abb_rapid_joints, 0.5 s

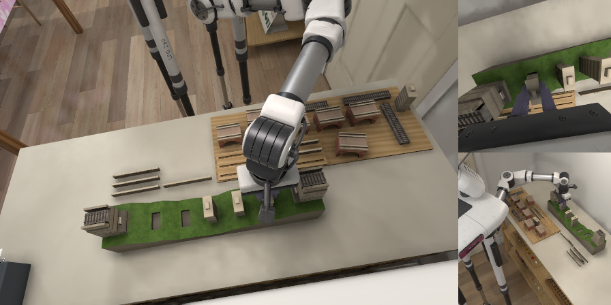R joints -25 107 94 86 73 87 -36, 779 -184 113, 1 -1 -100, -40 -92 0, 21. Torso joints 580. Base. Camera 932 -302 670, -46 16 -87, 52 85 -12
MoveAbsJ [-24.9,106.6,93.7,85.9,73.3,87.0,-36.5], vmax, fine, tool0;
g_MoveTo 21.4;
Set_torso [580.4];
Set_base [0.0,0.0,0.0];

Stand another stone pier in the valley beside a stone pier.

MoveAbsJ [-25.1,106.2,94.2,86.1,73.8,86.5,-36.4], vmax, fine, tool0;
g_MoveTo 16.6;
Set_base [0.1,0.2,0.0];
